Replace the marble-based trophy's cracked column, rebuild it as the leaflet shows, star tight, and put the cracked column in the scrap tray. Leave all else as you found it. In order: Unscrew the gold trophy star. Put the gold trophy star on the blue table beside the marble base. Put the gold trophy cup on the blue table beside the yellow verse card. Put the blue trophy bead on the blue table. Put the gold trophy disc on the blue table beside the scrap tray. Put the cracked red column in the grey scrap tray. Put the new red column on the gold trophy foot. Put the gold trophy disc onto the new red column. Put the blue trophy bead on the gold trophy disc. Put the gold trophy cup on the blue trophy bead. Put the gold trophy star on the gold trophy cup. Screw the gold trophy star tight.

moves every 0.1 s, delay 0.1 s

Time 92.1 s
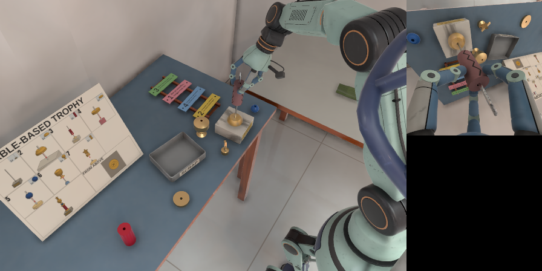C552 R532683448460590485416457468035t500476645i523512646m477512646e585593382

R500484500
R501488500
R501490500
R500489500
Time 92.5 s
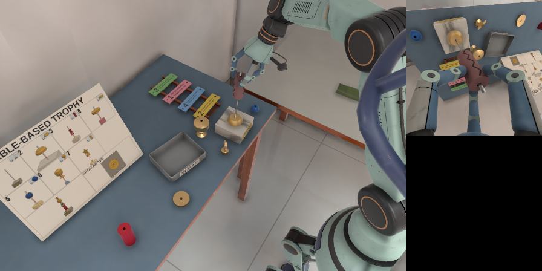C552 R532677448460590485415457468035t500476645i523512646m477512646e585591381

R500487500
R501483500i490497497
R501474501
R500463501
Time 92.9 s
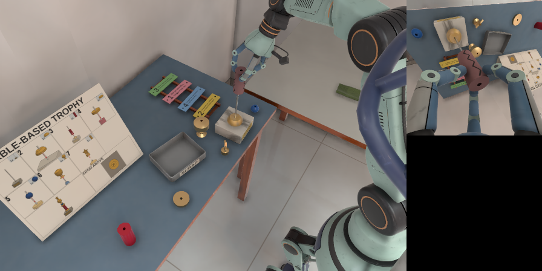C552 R532669448460590485415457468035t500476645i523512646m477512646e586590379

R500456500i490497496
R500457500
R500468500
R500480500
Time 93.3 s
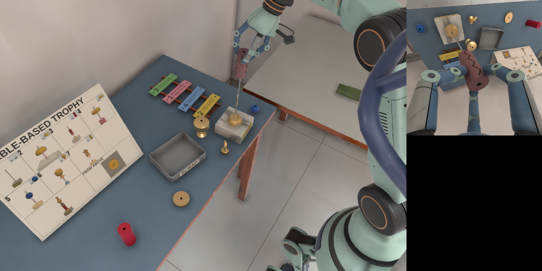C552 R532651448460590485415457468034t500476645i523512646m477512646e588589376

R500490500
hold
hold
hold
R494501496
